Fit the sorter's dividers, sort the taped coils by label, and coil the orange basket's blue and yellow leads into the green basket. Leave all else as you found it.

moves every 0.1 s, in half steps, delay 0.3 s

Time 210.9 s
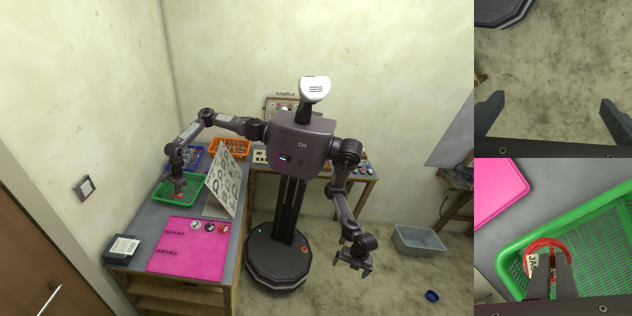C536 R415727480489599499424492564006e463638542 L628747374500600500589500455110e634708461

R502498629502530500500e557490551
R502498629504530501500e553492542
R504498629504530499500e548492535
R503500631505530497500e538494524
R501502631505526497500e529496518
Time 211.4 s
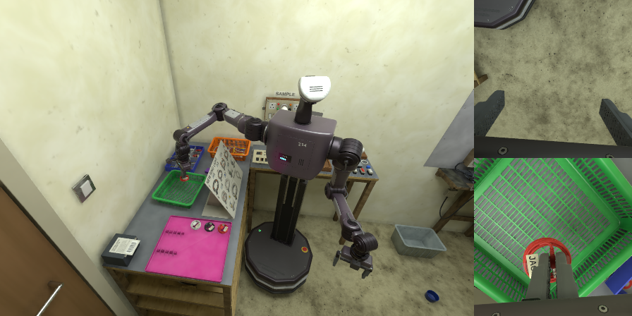C536 R416727516488599503446491584006e481636559 L628747374500600500589500455110e634708461

R502504629505524495500e518492512
R502506629505520495500e507494504
R502508627505514495500e502496502
R502512617503510496500e495498497
R500516600502506498500e487502495
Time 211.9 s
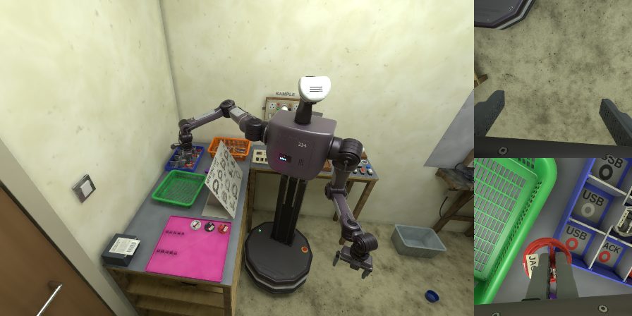C536 R416728552493599510469488594006e488634563 L628747374500600500589500455110e634708461

R499520563e487510495
R501522525502500500500
R501514504
hold
hold
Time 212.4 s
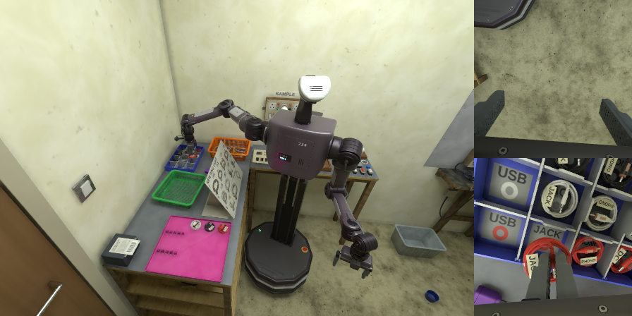C536 R416733578496599512475487596006e486636562 L628747374500600500589500455110e634708461

hold
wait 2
R502498498
R503498496
hold
hold
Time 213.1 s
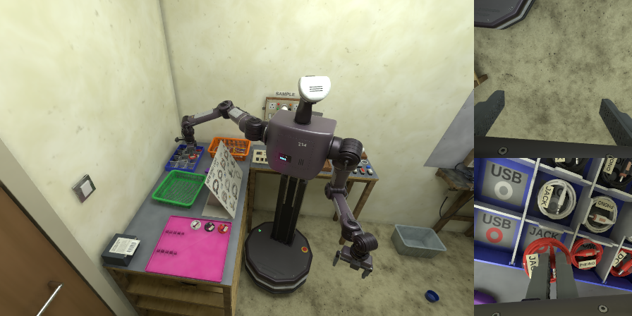C536 R416735578496599513475487596006e486636562 L628747374500600500589500455110e634708461

hold
R502514500
R502534500
R500552498
R500558498
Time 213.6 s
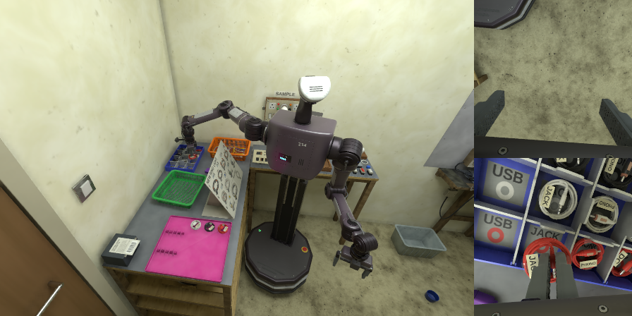C536 R416736578497599513475487596006e485636562 L628747374500600500589500455110e634708461

R502546500
R502526500500500500510
R504510501500500500509
R502502500
hold
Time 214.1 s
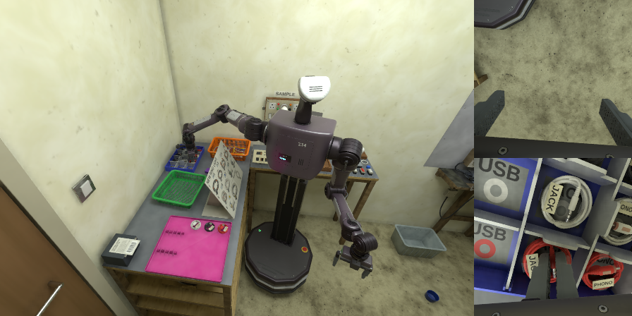C536 R416749578497599513475487596006e481642559 L628747374500600500589500455110e634708461

hold
R502500500
hold
hold
R502486500
R502468498e509490508
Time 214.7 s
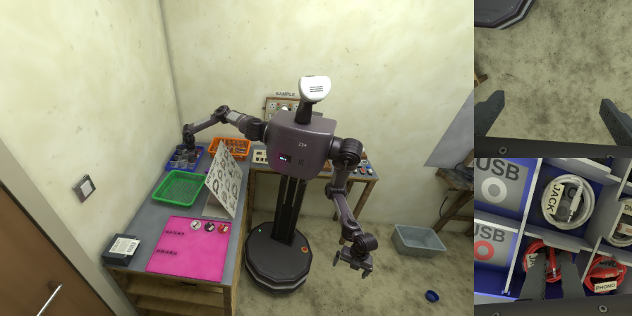C536 R416750577497599513475487596015e481642558 L628747374500600500589500455110e634708461

R504442493e518480514
R506422479
R510428441496498499500
R510446402494498501500
R510466382492496500500e509500506
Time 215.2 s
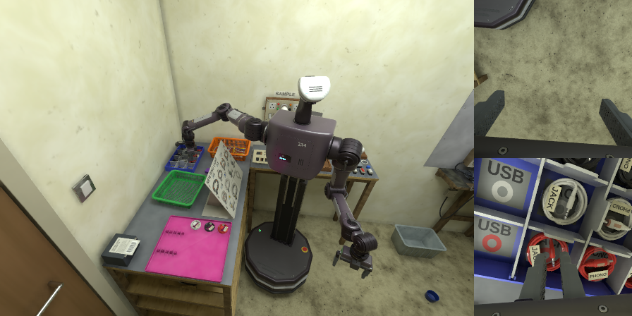C536 R416738575497599513475487596015e485637561 L628747374500600500589500455110e634708461

R511478378492494500509e498492500
R513488378489492502500e493488496
R515498377487490501500e487500493
R512500374486490499500e474512486
R510500375486488497500e470514479
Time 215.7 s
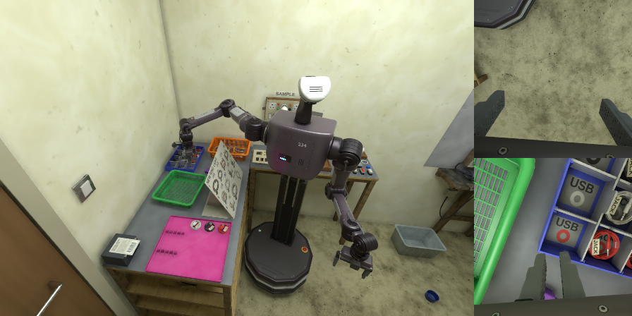C536 R419729544495600505470494595015e487634563 L628746374500600500589500455110e634707461

R509500377488486498500e464516476
R509498377490484498500
R509496377493482496500
R510496375493480494500
R513500378495476493500
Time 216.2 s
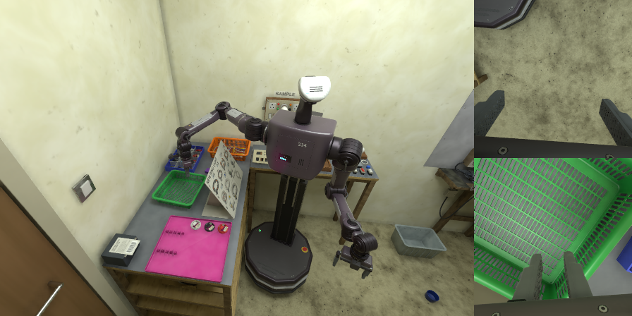C536 R421730509497600494459504591024e478637557 L628747374500600500589500455110e634709461

R517498381497474493500
R523498382499474494500
R526500383504472493500
R526502385509470494500
R527506389513468497500e449492371 Le500498500
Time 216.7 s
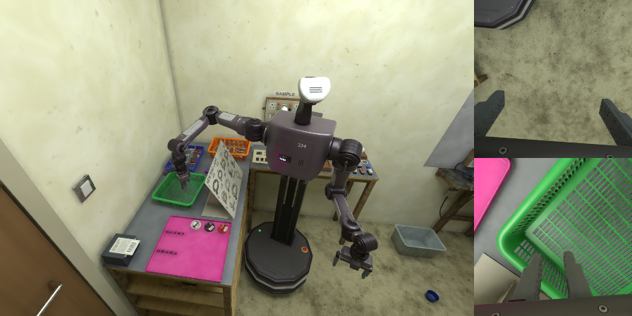C536 R424730475505599491440510579024e461636538 L628747374500600500589500455110e634708461

R538512396519470498500e461490363 Le500496500
R548512406521474498500
R570520427521482496500e491500378
R571516445517490497500e500498402
R547520471508494500500e502500439
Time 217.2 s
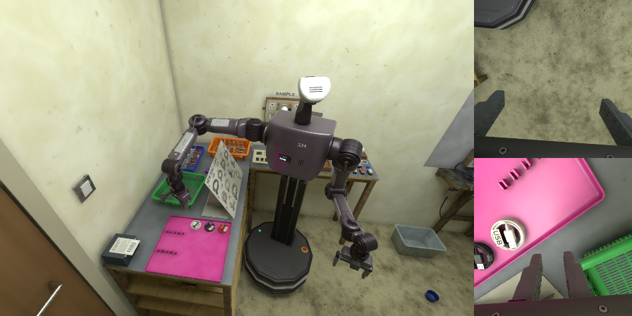C536 R434733445511599508420503560024e449636503 L628747374500600500589500455110e634708461

R520522490
R506514501
hold
R502498500500500500500
hold
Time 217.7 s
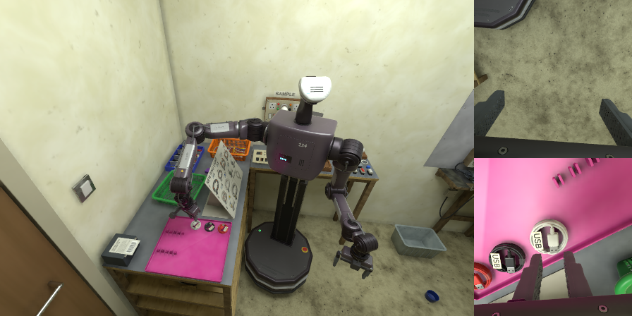C536 R444738437511598517417500556024e449636489 L628747374500600500589500455110e634707461

hold
R502508500
R502522500
R500536502
R500542500
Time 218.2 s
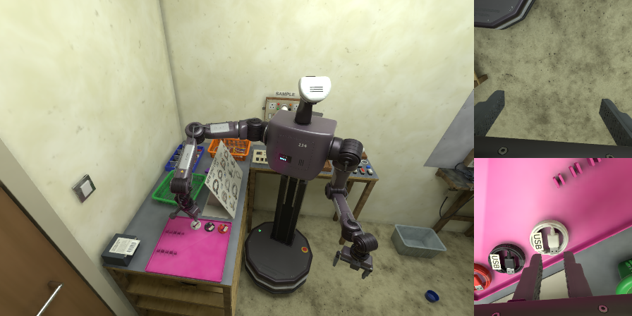C536 R444739436511598517417500556024e449636489 L628747374500600500589500455110e634707461

R502534500
R504522501
R502510502
hold
R502500502500500500476
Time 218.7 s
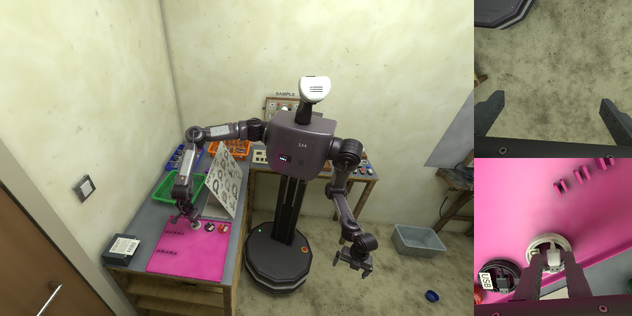C536 R444749436511598517417500556024e449640486 L628747374500600500589500455110e634707461

hold
hold
hold
hold
hold
hold
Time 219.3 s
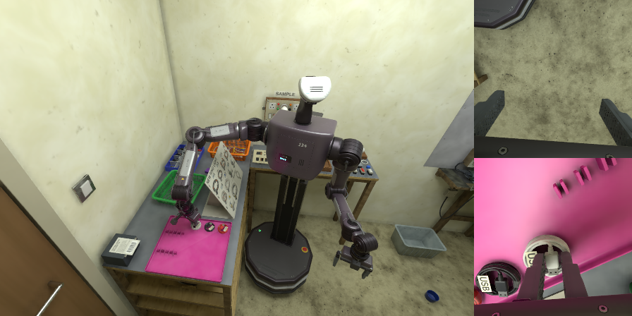C536 R443749436511598517417500556015e449640485 L628747374500600500589500455110e634707461

hold
R504486501
R500468502500502500500
R484442509496512501500
R469428520491524502500
R455434527485540503500
R448450534484554501500
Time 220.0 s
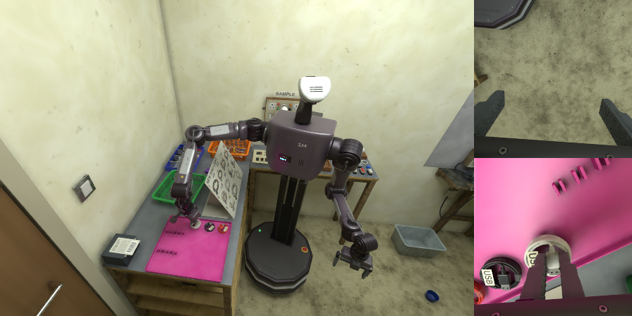C536 R442742437511598515419500559014e449638490 L628747373500600500589500455110e634708461

R454462544488562498500
R467470552493564496500
R480478557495564495500
R486482558497564495500
R486488558499564494500
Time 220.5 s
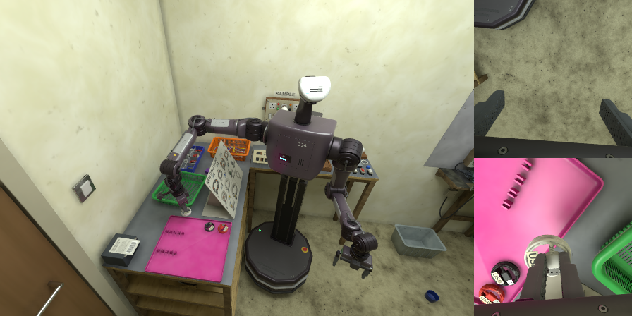C536 R429729448514599497459509591014e450635513 L628747374500600500589500455110e634707461

R486494558500564492500
R486498558500564492500
R488498557502564492500
R490498557502566492500e527508547
R490498557501566494500e529512549
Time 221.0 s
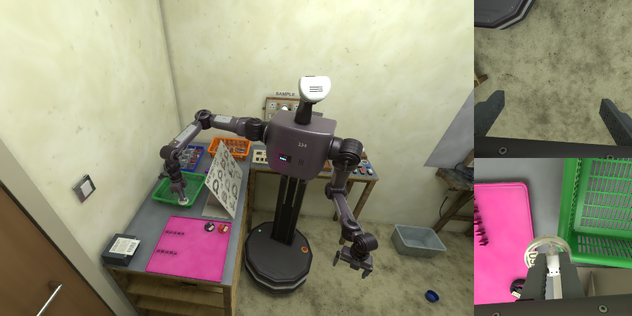C536 R424727466515598485527511596014e456636530 L628747374500600500589500455110e634708461

R488498557503564495500e532512543
R488498557504564493500e529510537
R488498557503564495500
R488498557503564496500
R488498559503564496500e528494532
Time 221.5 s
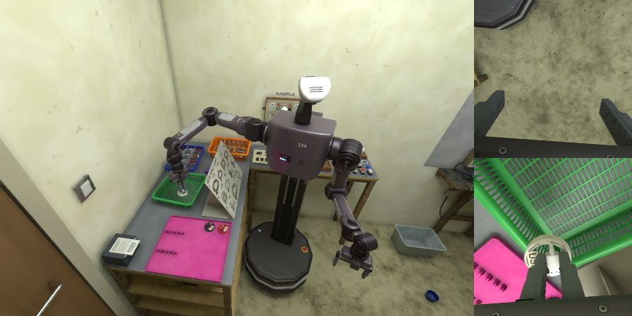C536 R421726482510597479579505561014e465639544 L628746374500600500589500455110e634708461

R486498558503566496500e530498531
R485498560503566496500
R485496560502564498500
R485496560500564498500
R485498562500564498500
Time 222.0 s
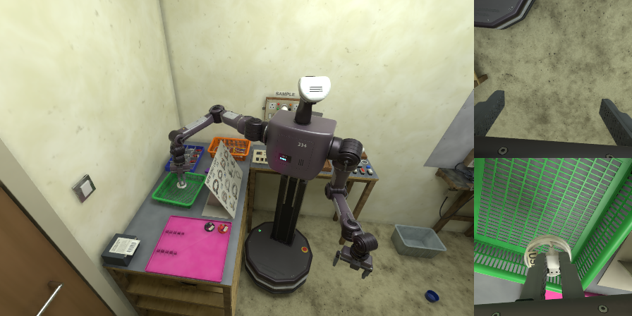C536 R417727496501598478600501508014e474639553 L628747374500600500589500455110e634709461

R483498564500566500500e530516521
R482498566500566500500e529518518
R481498570500564498500e522512513
R480498576500564498500e518512510
R479498581500564500500
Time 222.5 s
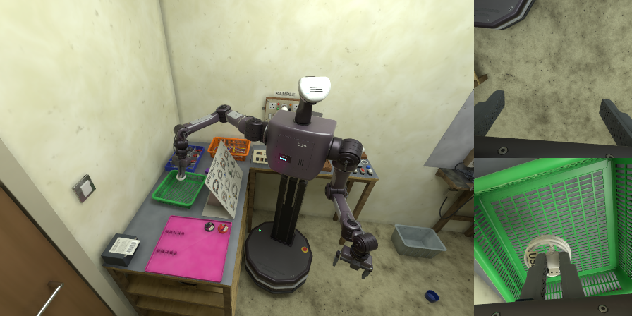C536 R412726514489598482585499447014e483642560 L628747374500600500589500455110e634708461

R475500589502564500500
R471504602502560500500
R467508612500550500500
R467516608502530500500
R472520594504512501500
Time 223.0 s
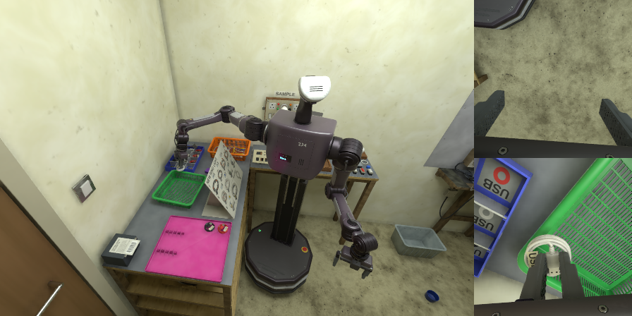C536 R404727538482598491539499408014e487644562 L628747374500600500589500455110e634707461

R483524560502504502500
R493524523e489514492
R499512504e497514495
hold
hold
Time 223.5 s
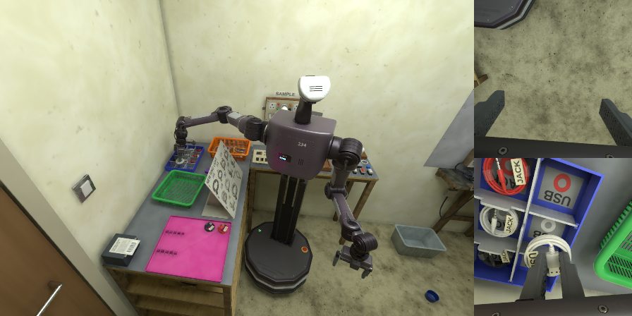C536 R398733559481598495525500403014e482644559 L628747374500600500589500455110e634708461

hold
R502516500
R502536500
R500550500
R502558500
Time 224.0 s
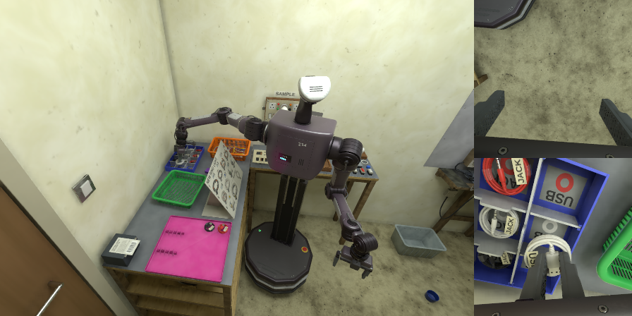C536 R398735559481598495525500403014e482646559 L628747374500600500589500455110e634708461

R502546500
R502528500500500500510
R504512501
R504502501
hold
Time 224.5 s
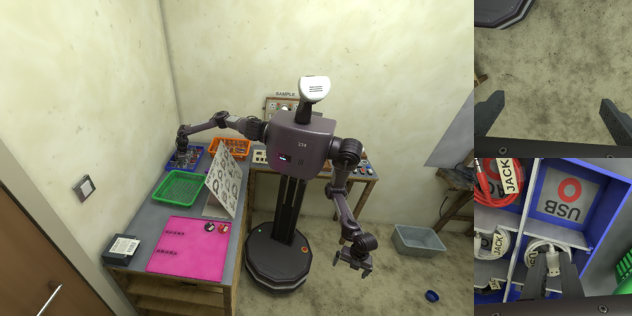C536 R398748559481598495525500403014e479651555 L628747374500600500589500455110e634708461

hold
hold
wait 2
R502484500
R502466498
R507440487500498500500
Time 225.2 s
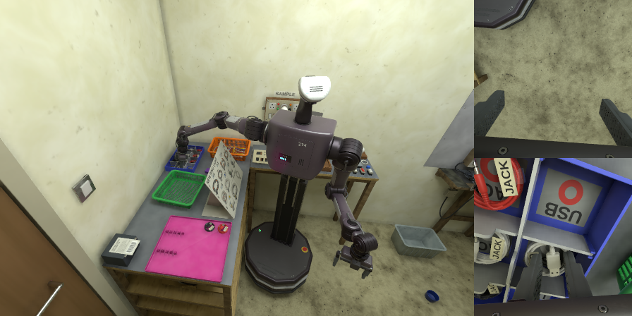C536 R398749559481598495525500403024e479651555 L628747374500600500589500455110e634708461

R513422468500492498500
R524430432499480496500
R532448396497466495500
R533462382497452495500
R532476384497440495500e483476492
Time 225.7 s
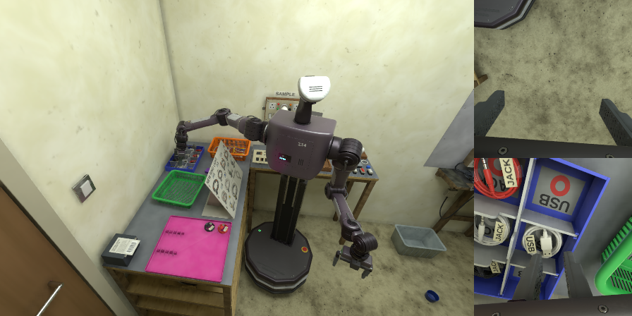C536 R399735553482598494530500405024e483644559 L628747374500600500589500455110e634708461

R529488390496436497500e472478486
R526496397496434499500 Le498496502
R522500404496434499500
R521502410496436499500e463496470
R518504414496436499500e462502466
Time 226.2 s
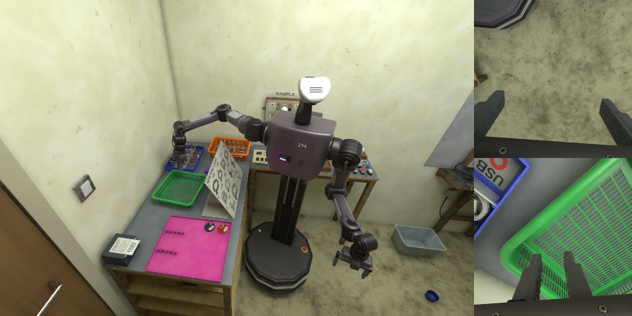C536 R407728522491598485573496432024e479639557 L628747374500600500589500455110e634708461

R515502417494434501500
R516502422494434501500
R514500423495436503500
R513500427495436503500
R513498429493436503500
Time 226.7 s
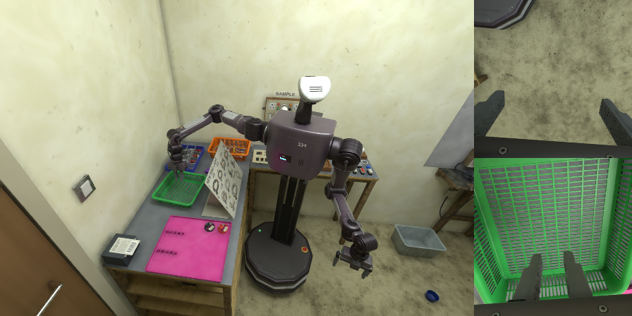C536 R412729495505597478600494496024e468637547 L628747374500600500589500455110e634708461

R513498429495436505500
R512498431495434505500
R514498433495434505500
R514498433494436507500
R515498436496436507500
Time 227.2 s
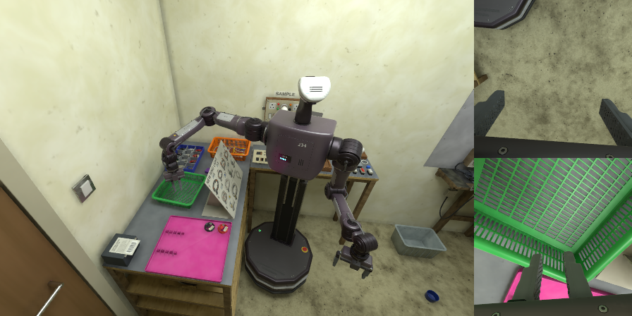C536 R415730477514597480586498551024e458636533 L628747374500600500589500455110e634708461

R515500436496434507500
R515500438496434507500e477498434
R517502438498436508500e480492430
R519502437498436508500
R525502438498436508500
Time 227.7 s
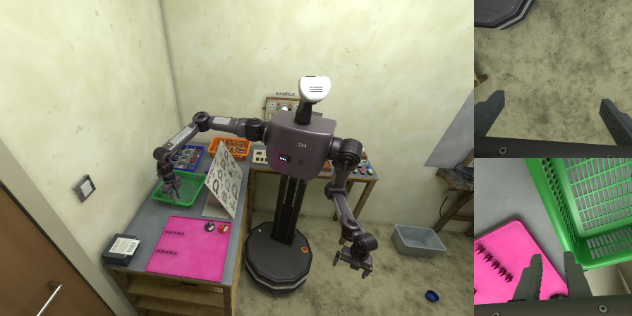C536 R418730458519597486539505592024e451636517 L628747374500600500589500455110e634707461

R538502445498436508500
R553502452500436508500
R572502460501436506500
R587502465503436505500e498492463
R601504466505440503500e500492453
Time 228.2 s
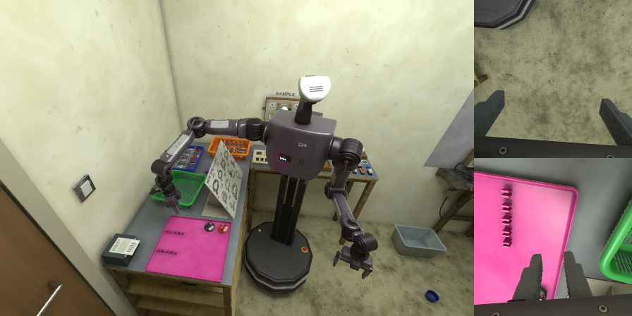C536 R425731441518598497477507597024e448635501 L628747374500600500589500455110e634707461

R611506468506450501500e502494449
R610512490509468498500e502500460
R598516512511482498500
R562520515
R529522510
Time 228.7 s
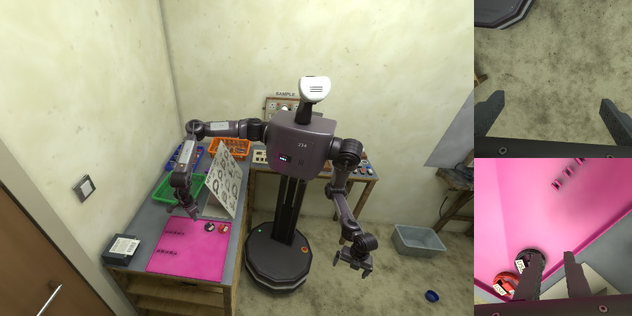C536 R451733431513599510429502571024e449634490 L628747374500600500589500455110e634707461

R509516506
R502504500500500498500
R502498500
hold
hold
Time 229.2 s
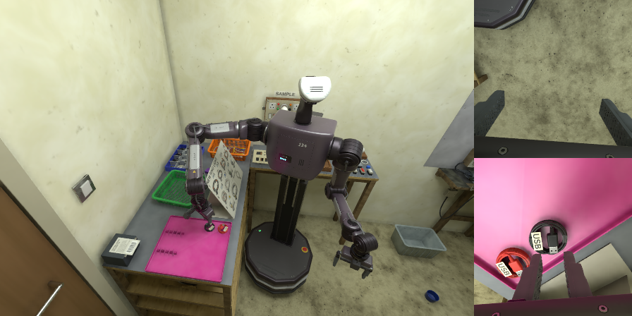C536 R463738434513598515426500567024e449636488 L628747374500600500589500455110e634707461

hold
R500498502
hold
R502498502
hold
hold
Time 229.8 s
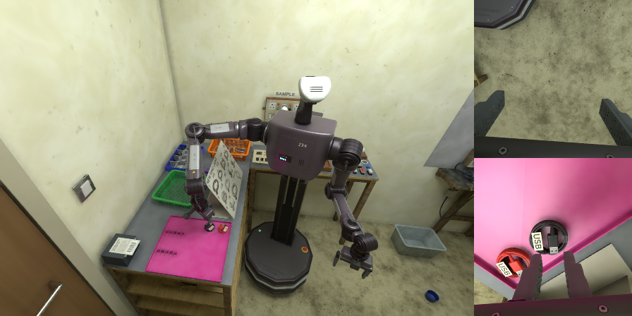C536 R463738434513598515426500567024e449636488 L628747374500600500589500455110e634707461

hold
R500510500
R500522500
R502536502
R502544500
R502536502
R502522502
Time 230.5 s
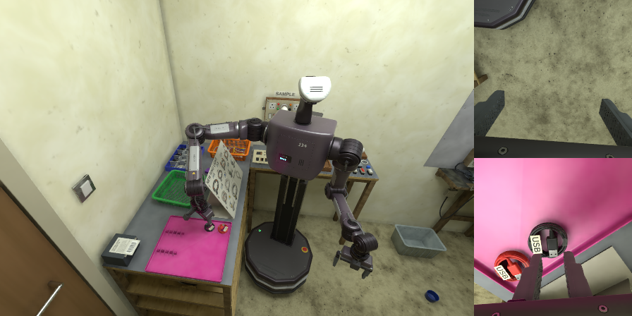C536 R463742434513598515426500567024e449638487 L628747374500600500589500455110e634707461

R502510500
R502502500
hold
R502500500500500500476
hold
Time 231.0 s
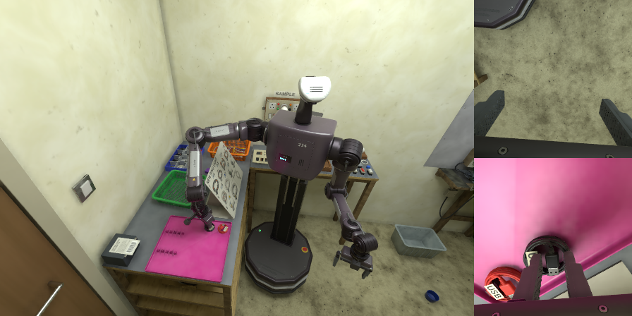C536 R463749434513598515426500567024e450640485 L628747374500600500589500455110e634707461

hold
hold
hold
hold
hold
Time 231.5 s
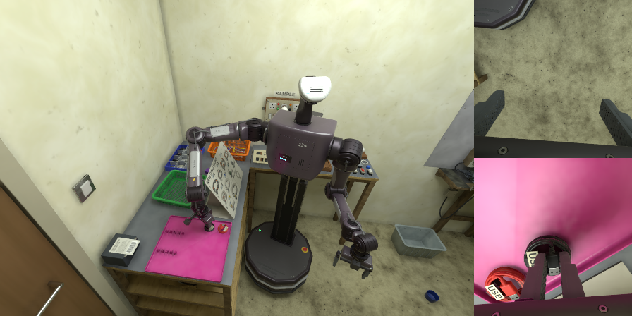C536 R462749434513598515426500567014e450640485 L628747374500600500589500455110e634708461

hold
R502486502
R500468502498502500500
R481446494496508501500
R455432489496518501500
R426438491494536501500
R406454501490552500500
R406468521492562498500
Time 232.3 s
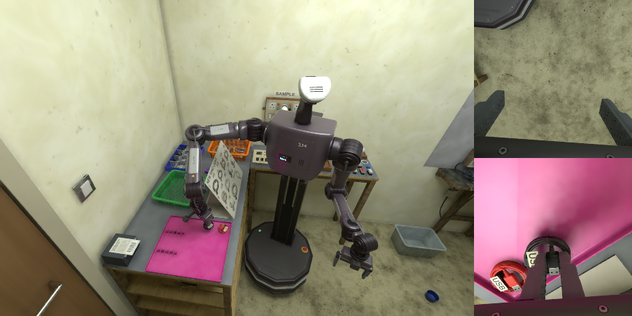C536 R459740433513598512429501570014e449637490 L628747374500600500589500455110e634707461

R417476538495564497500
R427480544497564495500
R433482545497564493500
R443488549500564492500
R453490558500564492500
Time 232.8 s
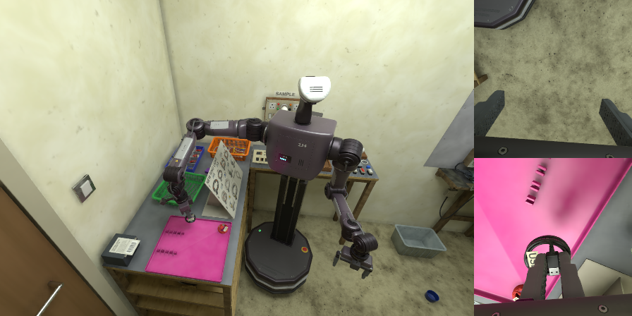C536 R433730439518598496482507598014e449636505 L628747374500600500589500455110e634708461

R468492567500564492500
R479490573500564492500
R486492575500562492500
R489492573500562492500
R487492573500564492500e531504566
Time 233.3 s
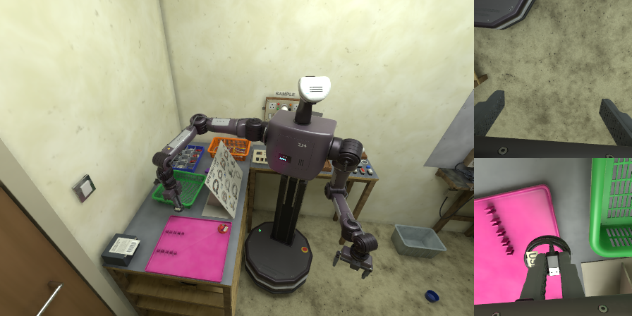C536 R421727453520597484538507592014e452636521 L628747374500600500589500455110e634708461

R481494572499564494500e534508562
R481496572499564494500e537508559
R481496572497564495500e543508558
R481496574499564496500
R481496572499564496500
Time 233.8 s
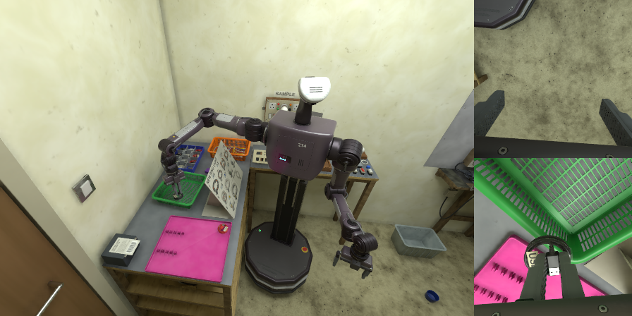C536 R416726474514595473585503553014e462637540 L628747374500600500589500455110e634708461

R479498573498564498500
R477496573498564500500e548518543
R476496575498564502500
R474496576496564501500
R472496578496564501500
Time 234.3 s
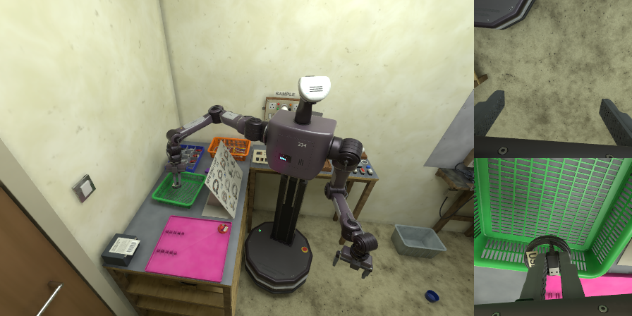C536 R410725494498594467600500493014e475640554 L628747374500600500589500455110e634708461

R471498582498564502500e540518523
R470498586497564504500e535520519
R467498591495564503500e528518514
R459498600497564504500e515518505
R453502607499560504500
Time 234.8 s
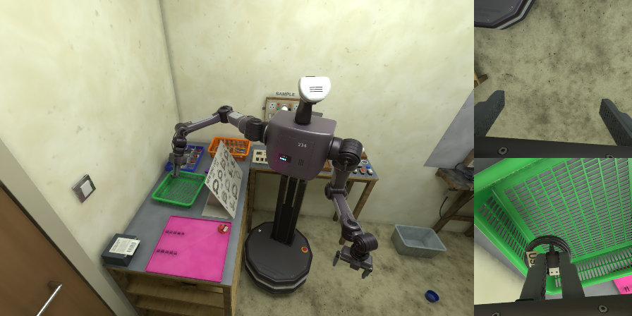C536 R402725517477593472576499435014e487645562 L628747374500600500589500455110e634708461

R450510612499550504500
R448514612499536504500
R451514600502520502500
R458516583504510503500
R475520550
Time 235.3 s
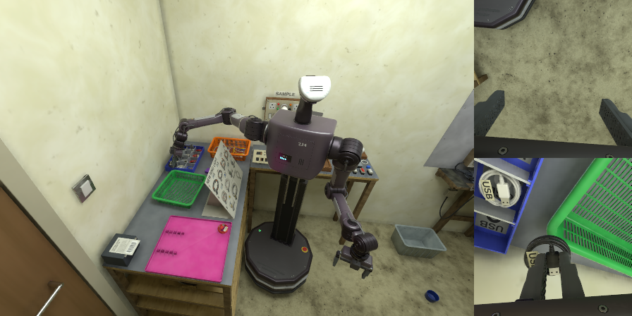C536 R389727546463592486531499405014e486647561 L628747374500600500589500455110e634707461

R491520523
R499510506
hold
hold
hold
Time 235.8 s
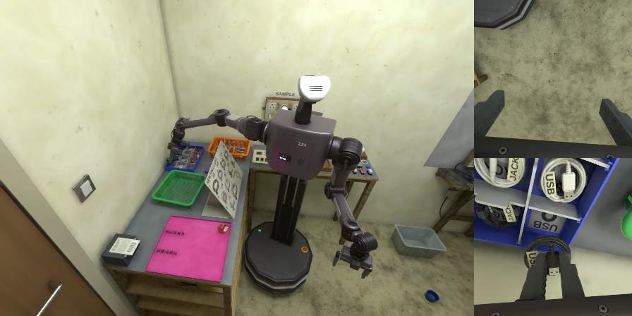C536 R381733562460591490524500403014e479648556 L628747374500600500589500455110e634707461

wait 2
R504498499
hold
R504498499
hold
R502498500
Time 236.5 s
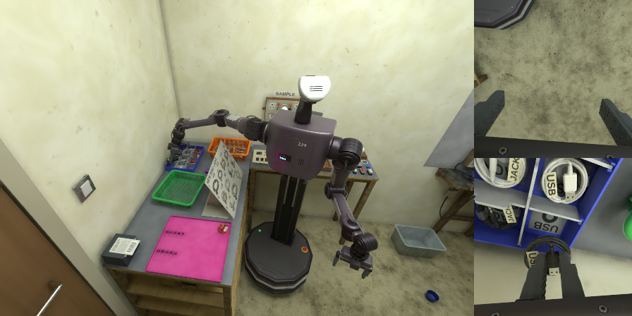C536 R381733561460591490525500403014e479648556 L628747374500600500589500455110e634707461

hold
R502506500
R502522500
R502540500
R500556502
R500554500
R502536500
